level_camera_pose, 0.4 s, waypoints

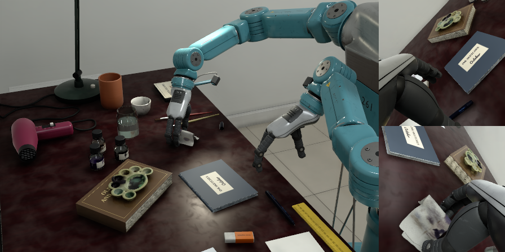R -29 683 1126, 0 100 0, -37 0 -93, 50, tips 15 14 124, 21 79 125, 4 79 125. L 207 593 878, 0 100 0, 93 0 37, 96, tips 15 12 123, 21 -106 124, 4 -106 125. Camera 698, 0 50 87, 100 0 0
R493671531500600500463500407050t500500500i500500500m500500500 L552648469500600500593500537096t500500500i500500500m500500500

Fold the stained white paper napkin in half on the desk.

R493671531500600500463500407015t500517500i500481500m500481500
